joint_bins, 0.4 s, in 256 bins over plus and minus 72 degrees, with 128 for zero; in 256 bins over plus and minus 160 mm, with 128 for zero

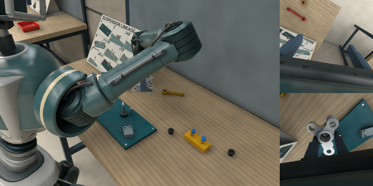R joints 124 35 -127 108 -67 68 108, 432 -158 137, 0 0 -100, -74 -67 0, 35. L joints -13 127 29 80 125 -106 9, 394 442 387, 0 0 -100, 0 100 0, 110. Torso joints 389. Base. Camera -222 -638 687, 65 49 -59, 60 -80 -1

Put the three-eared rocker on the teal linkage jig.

131 122 127 133 130 124 164 0 128 128 128 128 128 128 128 255 128 128 128 128
